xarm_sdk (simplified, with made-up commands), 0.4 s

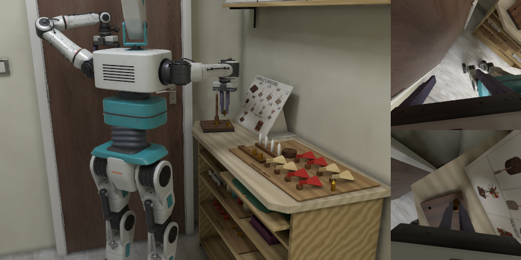R 608 -209 936, 1 0 -100, 13 -99 0, 17. L 262 326 1198, 0 0 -100, 0 -100 0, 128. Base. Camera -1441 -1078 1492, 85 44 -29, 46 -89 -1
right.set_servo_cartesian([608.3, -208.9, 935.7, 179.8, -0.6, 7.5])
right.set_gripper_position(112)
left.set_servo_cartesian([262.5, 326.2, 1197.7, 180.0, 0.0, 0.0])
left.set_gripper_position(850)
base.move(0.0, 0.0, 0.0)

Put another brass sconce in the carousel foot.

right.set_servo_cartesian([613.8, -210.7, 910.1, 179.8, -1.1, 7.5])
right.set_gripper_position(0)
